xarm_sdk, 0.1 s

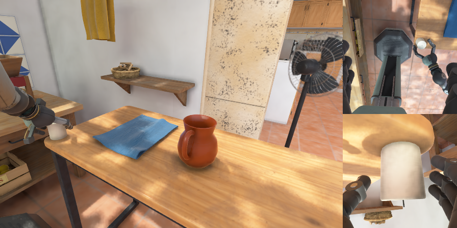R 334 -223 818, 58 40 -71, -57 82 -1, 81, tips 0 -50 145, 23 49 147, 0 49 147, -23 49 147. L 482 -63 1313, 0 0 -100, 0 -100 0, 126, tips 0 76 145, 23 -74 147, 0 -74 147, -23 -74 147. Camera 18 -933 1154, 79 47 -39, 52 -86 2
right.set_servo_cartesian([333.7, -222.6, 818.0, -179.5, 44.5, -144.7])
right.set_gripper_position(549)
right.move_thumb(0.0, -50.3, 145.0)
right.move_index(23.0, 48.8, 146.7)
right.move_middle(0.0, 48.8, 146.7)
right.move_ring(-23.0, 48.8, 146.7)
left.set_servo_cartesian([481.7, -63.3, 1312.6, -179.9, 0.1, -0.1])
left.set_gripper_position(850)
left.move_thumb(0.0, 75.7, 144.9)
left.move_index(23.0, -74.0, 146.6)
left.move_middle(0.0, -74.0, 146.6)
left.move_ring(-23.0, -74.0, 146.5)

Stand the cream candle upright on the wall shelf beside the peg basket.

right.set_servo_cartesian([328.2, -229.1, 817.1, -179.4, 44.5, -144.7])
right.set_gripper_position(552)
right.move_thumb(0.0, -50.5, 144.9)
right.move_index(23.0, 49.5, 146.7)
right.move_middle(0.0, 49.5, 146.7)
right.move_ring(-23.0, 49.5, 146.7)
left.set_servo_cartesian([481.7, -63.5, 1312.5, -179.9, 0.1, -0.1])
